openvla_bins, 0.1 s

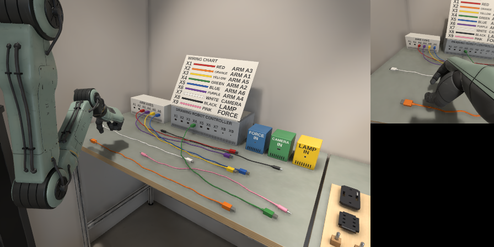R -356 24 1048, -37 67 64, 72 -23 66, 16, tips 19 32 148, 20 81 150, 8 52 90, -13 49 80. Base. Camera 493, 4 -93 -36

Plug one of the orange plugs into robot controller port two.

120 135 128 128 118 125 34 128 128 128 128 128 128 128 128 128 128 128 128 128 128 128
